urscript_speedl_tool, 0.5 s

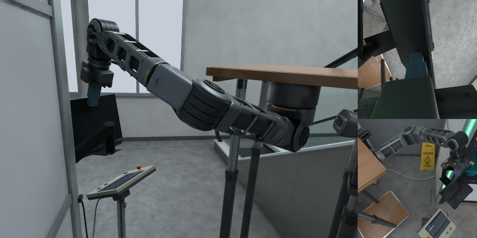R -276 158 729, -28 94 20, -77 -34 54, 0. Camera 1558, 1 27 96, 100 -4 0

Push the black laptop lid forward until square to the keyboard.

speedl(in_tool([0.000, 0.008, 0.006, 0.00, 0.00, 0.00]), a=5)
rq_move(253)
